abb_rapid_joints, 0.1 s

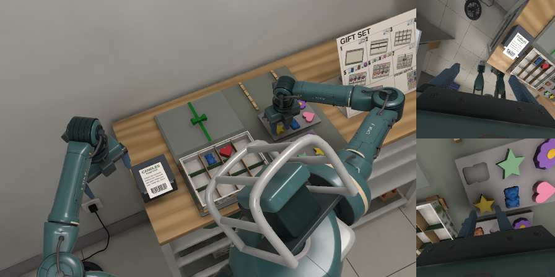R joints 86 83 -96 107 -94 80 44, 383 -432 913, 0 0 -100, -35 -94 0, 41. L joints 116 32 -89 83 -69 107 -126, 477 158 1189, 0 0 -100, 0 -100 0, 110. Torso joints 404. Base. Camera -156 323 2147, 46 -36 -81, -69 -72 -7
T_ROB_R: MoveAbsJ [86.0,83.4,-96.4,107.2,-93.6,80.2,44.4], vmax, fine, tool0;
T_ROB_R: g_MoveTo 40.8;
T_ROB_L: MoveAbsJ [116.4,32.1,-88.9,82.5,-69.1,107.4,-126.0], vmax, fine, tool0;
T_ROB_L: g_MoveTo 110.0;
Set_torso [403.5];
Set_base [0.0,0.0,0.0];

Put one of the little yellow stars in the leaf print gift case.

T_ROB_R: MoveAbsJ [84.5,82.8,-97.0,106.4,-94.3,78.1,44.8], vmax, fine, tool0;
